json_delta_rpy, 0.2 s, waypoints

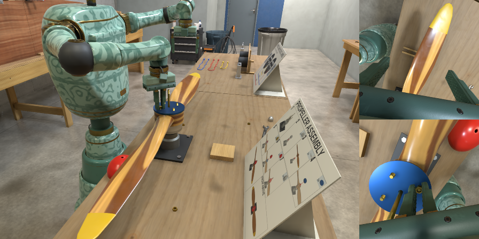R 402 -210 1054, 0 0 -100, -75 -66 0, 12. L 389 259 1169, 0 0 -100, 99 13 0, 110. Base. Camera 686 -1049 1433, -22 87 -44, 97 24 0

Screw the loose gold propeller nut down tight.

{"right": {"position": {"x": 0.5, "y": 0.1, "z": -0.3}, "rotation": {"roll": 0.0, "pitch": 0.0, "yaw": -31.0}, "grip": 0.06}, "left": {"position": {"x": 0.3, "y": -0.1, "z": -0.2}}, "base": {"forward": 0.2, "left": 0.0, "turn_left": 0.0}}
